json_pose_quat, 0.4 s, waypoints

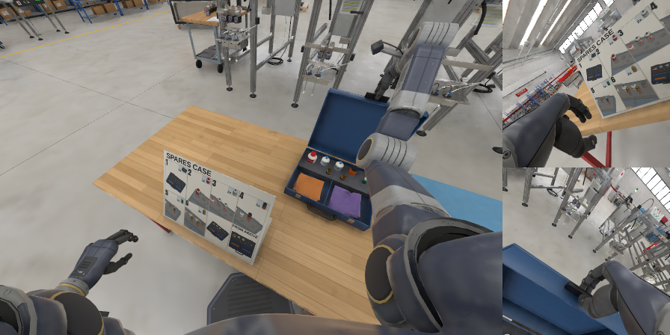R 638 -572 357, 3 -2 -100, 78 -62 4, 3, tips 16 39 122, 24 57 125, 7 57 125, -10 42 56, -22 42 51. L 278 337 138, 41 -9 -91, -88 20 -42, 31, tips 15 -24 124, 23 -69 125, 7 -70 125, -10 -40 66, -21 -39 59. Base. Head -8 52. Camera 107 -13 690, 61 -8 -79, -14 -99 0
{"right": {"position": [0.638, -0.572, 0.357], "rotation": [0.017, 0.901, 0.434, 0.009], "gripper": 0.003, "thumb": [0.016, 0.039, 0.122], "index": [0.024, 0.057, 0.125], "middle": [0.007, 0.057, 0.125], "ring": [-0.010, 0.042, 0.056], "little": [-0.022, 0.042, 0.051]}, "left": {"position": [0.278, 0.337, 0.138], "rotation": [0.137, -0.611, 0.761, -0.167], "gripper": 0.031, "thumb": [0.015, -0.024, 0.124], "index": [0.023, -0.069, 0.125], "middle": [0.007, -0.070, 0.125], "ring": [-0.010, -0.040, 0.066], "little": [-0.021, -0.039, 0.059]}, "base": [0.000, 0.000, 0.000], "head": [-0.139, 0.907]}

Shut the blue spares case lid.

{"right": {"position": [0.630, -0.565, 0.359], "rotation": [0.024, 0.901, 0.433, 0.012], "gripper": 0.000, "thumb": [0.018, 0.055, 0.116], "index": [0.022, 0.048, 0.121], "middle": [0.006, 0.048, 0.120], "ring": [-0.011, 0.042, 0.057]}, "left": {"rotation": [0.137, -0.611, 0.761, -0.168], "ring": [-0.010, -0.040, 0.065], "little": [-0.022, -0.040, 0.059]}, "head": [-0.141, 0.906]}
